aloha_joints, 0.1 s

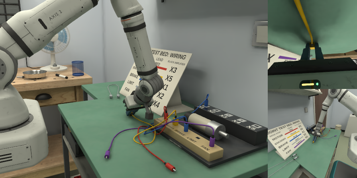R joints 1 48 113 69 49 25, 532 150 16, -3 71 -71, -100 -4 0, 13. Torso joints 543. Base. Camera 124 -710 372, 43 87 -26, 90 -44 1
[0.016, 0.840, 1.973, 1.211, 0.854, 0.436, 0.12, 0.543, 0.000, 0.000, 0.000]

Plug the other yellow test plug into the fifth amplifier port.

[0.018, 0.808, 1.987, 1.204, 0.849, 0.442, 0.00, 0.543, 0.000, 0.000, 0.000]
